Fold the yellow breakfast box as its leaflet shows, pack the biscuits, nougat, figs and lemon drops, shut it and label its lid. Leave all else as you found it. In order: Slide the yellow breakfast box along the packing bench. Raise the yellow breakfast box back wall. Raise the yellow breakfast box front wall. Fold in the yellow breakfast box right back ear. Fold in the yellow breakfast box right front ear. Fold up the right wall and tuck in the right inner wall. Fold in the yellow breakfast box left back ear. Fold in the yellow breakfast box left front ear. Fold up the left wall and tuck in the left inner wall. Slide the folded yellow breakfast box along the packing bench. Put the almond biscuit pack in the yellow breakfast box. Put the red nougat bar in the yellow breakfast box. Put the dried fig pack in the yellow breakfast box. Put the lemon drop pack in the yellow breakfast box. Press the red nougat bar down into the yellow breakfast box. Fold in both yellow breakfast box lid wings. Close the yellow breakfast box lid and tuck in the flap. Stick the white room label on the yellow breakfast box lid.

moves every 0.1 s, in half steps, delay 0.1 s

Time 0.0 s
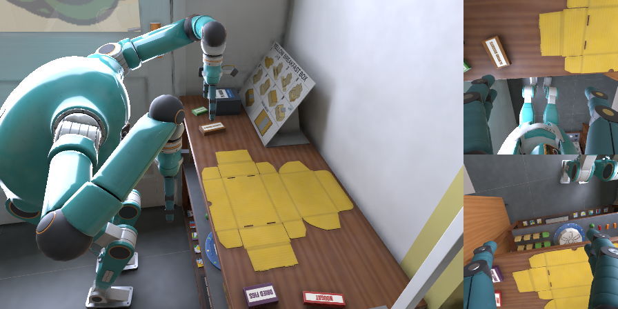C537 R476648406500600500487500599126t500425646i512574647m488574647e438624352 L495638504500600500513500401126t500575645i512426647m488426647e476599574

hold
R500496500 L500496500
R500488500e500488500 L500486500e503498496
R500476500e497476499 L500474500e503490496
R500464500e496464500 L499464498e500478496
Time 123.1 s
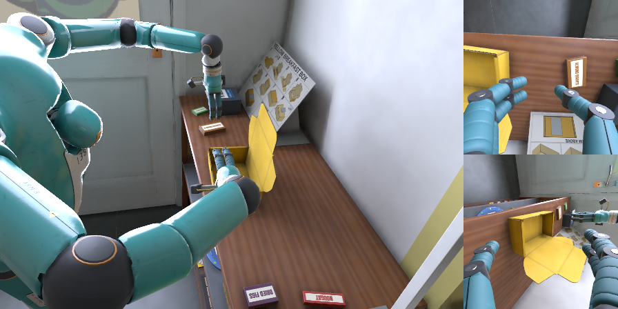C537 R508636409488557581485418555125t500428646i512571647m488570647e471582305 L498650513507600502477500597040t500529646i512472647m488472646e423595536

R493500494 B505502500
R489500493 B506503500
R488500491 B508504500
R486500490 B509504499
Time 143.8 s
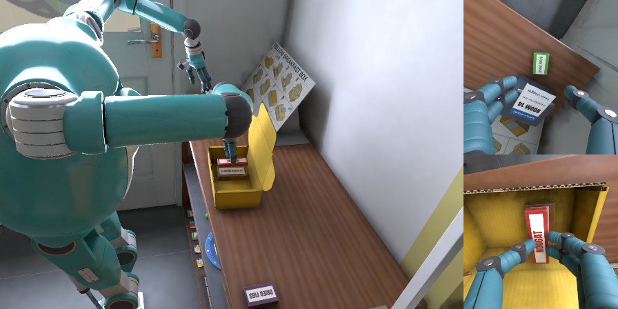C537 R516670473517598503486500599015t500484644i512517646m488514645e508586401 L481655573513598511434501575069t500544645i512458646m488458646e401575570

R498540501i500496499
R500520500t500504498
R500506500m500499500
Rt500503499
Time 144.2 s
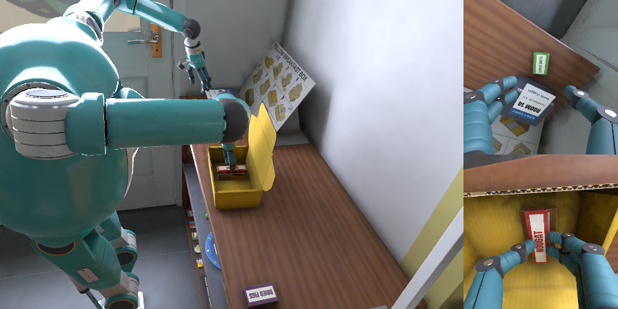C537 R516676474518598503486500599015t500484644i512517646m488515645e507590403 L481655573514598511434501575069t500544645i512458646m488458646e401575570

Rm500499499
Ri500496499
Rt500495501i500504500m500506501
Rt500480502i500518501m500519502
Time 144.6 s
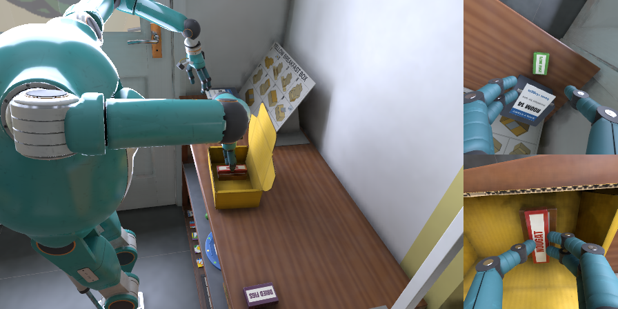C537 R516676474518598503486500599015t500484644i512517646m488515645e507590403 L481655573514598511434501575069t500544645i512458646m488458646e401575570

Rt500472502i500523501m500530501
Rt500473501i500525500m500526500
hold
Rm500507500
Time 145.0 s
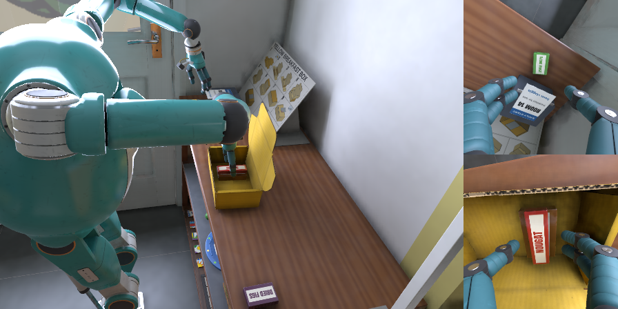C537 R516677474517598503486500599067t500457646i512541647m488542647e507590403 L481655573514598511434501575069t500544645i512458646m488458646e401575570

R500500500i500503500
hold
R500498500
R502490499
R500454500
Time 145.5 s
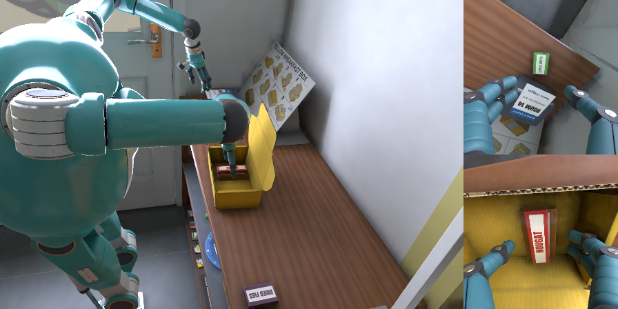C537 R516677474517598503486500599076t500453645i512546647m488546647e507590403 L481655573514598511434501575069t500544645i512458646m488458646e401575570

R497418495
R499412469
R501428436e522442433
R501454410e521452413
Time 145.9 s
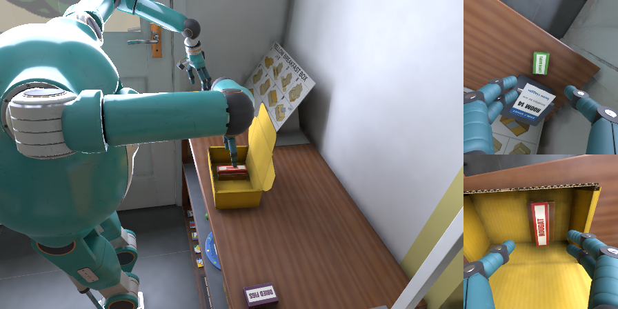C537 R516662471518598503486499599076t500453645i512546647m488546647e509582398 L481655573514598511434501575069t500544645i512458646m488458646e401575570

R499476393e516466399
R502482381
R505482378
R505484378
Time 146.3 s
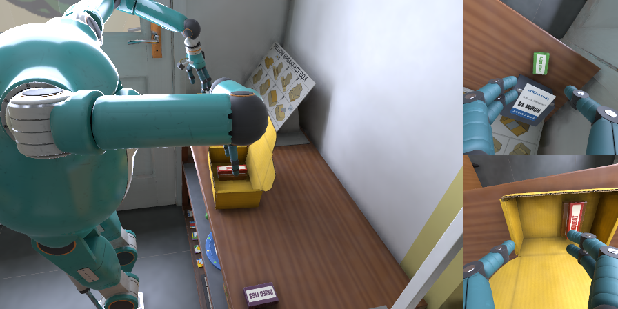C537 R516654448518598504485499599076t500453645i512546647m488546647e513573376 L481655573514598511434501575069t500544645i512458646m488458646e401575570

R504486382
R506490384e473476391
R508496389499498504500e464478394
R521500390499496506500e459486399
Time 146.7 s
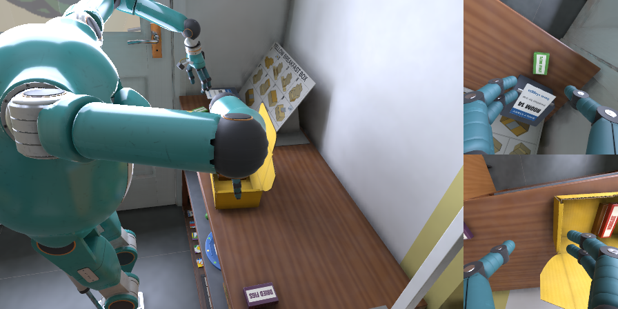C537 R517651422518598504485499599076t500453645i512546647m488546647e509568350 L481655573514598511434501575069t500544645i512458646m488458646e401575570

R533506391496496507500e454492409
R541518391495496511500e455498421
R543522389497494512500e453500431
R541526389497494512500e457504440
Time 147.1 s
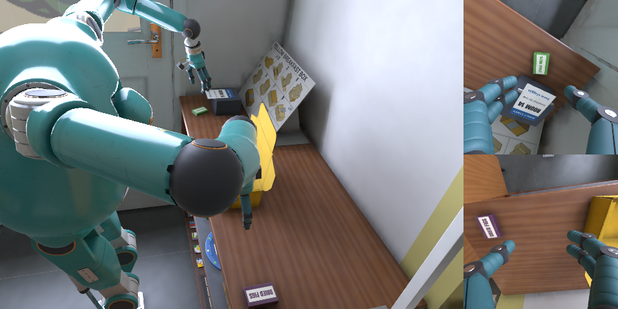C537 R523653397512599503482500598076t500453645i512546647m488546647e498566329 L481655573514598511434501575069t500544645i512458646m488458646e401575570

R543520391498494510500e460502451
R540520388497492512500e466504461
R536516395498492510500e471500468
R519512437499496506500e485502484
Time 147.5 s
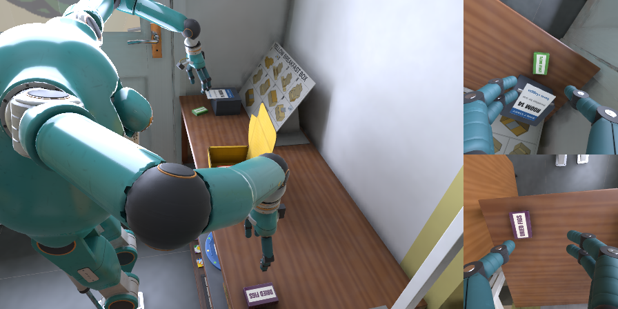C537 R531658373503600502477499597076t500453645i512546647m488546647e489567318 L481655573514598511434501575069t500544645i512458646m488458646e401575570

R507502479
R502498499498500500500
R500500502
R500508502 L500500500
